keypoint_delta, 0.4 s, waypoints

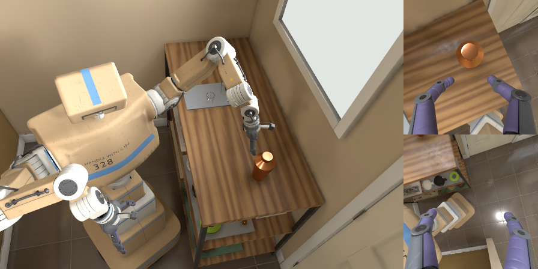R -167 965 334, 29 95 10, -8 13 -99, 126, tips 0 -74 146, 0 74 147. L 298 1061 727, 28 96 -6, -19 -1 -98, 64, tips 0 40 146, 0 -40 146. Base. Camera 2182, 6 81 59, 100 -7 0

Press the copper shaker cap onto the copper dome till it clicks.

R500500500500500499500500499 L480494504497502497498501506t500500500i500500500 B500500500
